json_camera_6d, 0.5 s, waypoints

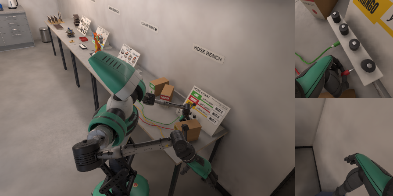R 201 318 780, -6 81 59, 97 19 -17, 96, tips 15 -12 123, 21 106 124, 4 106 125, -13 107 122, -28 104 102. L 373 247 1773, 42 87 26, 51 1 -86, 2, tips 18 -34 106, 18 -57 108, 6 -45 63, -10 -43 56, -22 -41 51. Base. Camera 1259, 6 -81 -59
{"right": {"position": [0.201, 0.318, 0.780], "rotation": [0.251, -0.561, 0.789, 0.966, 0.193, -0.170], "gripper": 0.096, "thumb": [0.015, -0.012, 0.123], "index": [0.021, 0.106, 0.124], "middle": [0.004, 0.106, 0.125], "ring": [-0.013, 0.107, 0.122], "little": [-0.028, 0.104, 0.102]}, "left": {"position": [0.373, 0.247, 1.773], "rotation": [0.749, -0.490, 0.446, 0.515, 0.006, -0.857], "gripper": 0.002, "thumb": [0.018, -0.034, 0.106], "index": [0.018, -0.057, 0.108], "middle": [0.006, -0.045, 0.063], "ring": [-0.010, -0.043, 0.056], "little": [-0.022, -0.041, 0.051]}, "base": [0.000, 0.000, 0.000]}

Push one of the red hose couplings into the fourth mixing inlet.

{"right": {"position": [0.201, 0.318, 0.780], "rotation": [0.251, -0.561, 0.789, 0.966, 0.193, -0.170], "gripper": 0.096, "thumb": [0.015, -0.012, 0.123], "index": [0.021, 0.106, 0.124], "middle": [0.004, 0.106, 0.125], "ring": [-0.013, 0.107, 0.122], "little": [-0.028, 0.104, 0.102]}, "left": {"position": [0.382, 0.244, 1.777], "rotation": [0.748, -0.490, 0.446, 0.515, 0.006, -0.857], "gripper": 0.000, "thumb": [0.020, -0.050, 0.097], "index": [0.022, -0.040, 0.097], "middle": [0.006, -0.045, 0.063], "ring": [-0.010, -0.043, 0.056], "little": [-0.021, -0.040, 0.052]}, "base": [0.000, 0.000, -0.001]}
